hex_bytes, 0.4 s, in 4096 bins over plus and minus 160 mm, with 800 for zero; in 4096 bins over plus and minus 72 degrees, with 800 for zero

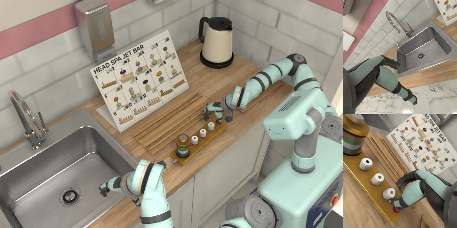R 159 1041 931, 0 100 -1, -81 0 58, 36, tips 13 15 104, 21 64 106, 5 64 105. L -148 846 469, -1 100 0, 93 1 -38, 81, tips 13 10 103, 18 -89 104, 3 -90 105. Base. Camera 1118, -1 73 68, 100 1 0

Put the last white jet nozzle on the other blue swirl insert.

4787EB6EA7FE8008A67F78027E38007FE81C8008018178018058017FE800800800000800800800800800800800800800800800800
